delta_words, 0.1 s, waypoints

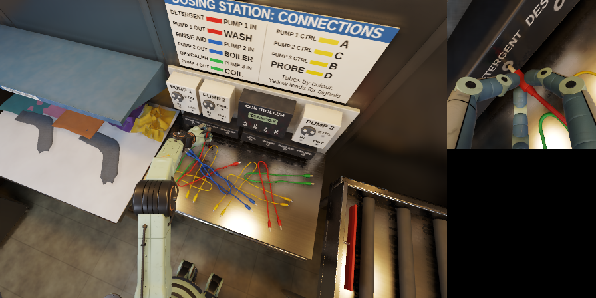R -108 936 613, 43 66 62, -5 70 -71, 9, tips 0 -11 144, 12 6 145, -13 5 145. Base. Camera 1909, -2 88 48, 100 2 0

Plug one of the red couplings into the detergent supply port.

R left 1 up 1 away 4 tipaway 1 close 9t500505498i486494492m513495493 B500500500
